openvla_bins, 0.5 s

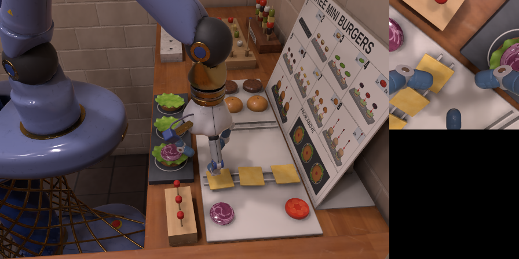R 25 57 665, 1 76 65, -26 -63 73, 51, tips 0 -34 134, 29 16 135, -29 16 135. Base. Camera 1435, -2 -76 -65

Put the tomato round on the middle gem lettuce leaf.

203 157 99 128 101 105 93 128 128 129 128 128 128 128 128 128 128 128 128
